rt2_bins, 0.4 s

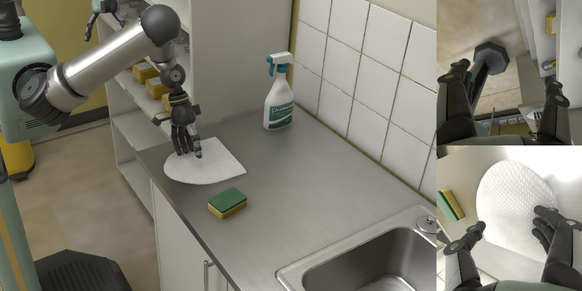R 449 -288 954, 1 -43 -90, 4 90 -43, 85, tips 0 -52 145, 23 50 146, 0 50 147, -23 50 146. L 428 323 1108, -5 -13 -99, 90 -43 0, 126, tips 0 76 145, 23 -74 147, 0 -74 147, -23 -74 147. Camera -122 -1430 1875, 41 71 -58, 86 -50 0

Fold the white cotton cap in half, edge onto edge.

0 117 157 128 128 128 135 77 128 128 128 128 128 128 128 128 128 128 128 129 128 128 128 128 128 128 0 128 128 128 128 128 128 128 128 128 128 128 128
